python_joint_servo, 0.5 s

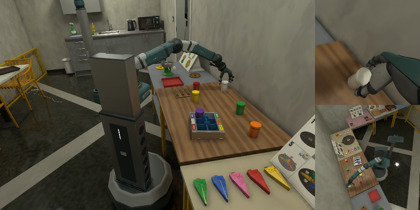R joints 48 63 55 25 0, 586 -553 82, 0 0 -100, 68 -74 0, 74, tips 15 2 125, 21 91 126, 4 91 126. Torso joints 641. Base. Camera -888 -645 691, 78 38 -50, 41 -91 -6
arm.servo_j([0.830, 1.101, 0.964, 0.432, -0.002])
arm.gripper.move(0.074)
arm.move_thumb(0.015, 0.002, 0.125)
arm.move_index(0.021, 0.091, 0.126)
arm.move_middle(0.004, 0.091, 0.126)
torso.move(0.641)
base.move(0.000, 0.000, 0.000)

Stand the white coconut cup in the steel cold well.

arm.servo_j([0.831, 1.101, 0.963, 0.432, -0.002])
arm.gripper.move(0.063)
arm.move_thumb(0.015, 0.008, 0.125)
arm.move_index(0.021, 0.085, 0.126)
arm.move_middle(0.004, 0.084, 0.126)
base.move(0.000, 0.000, 0.001)
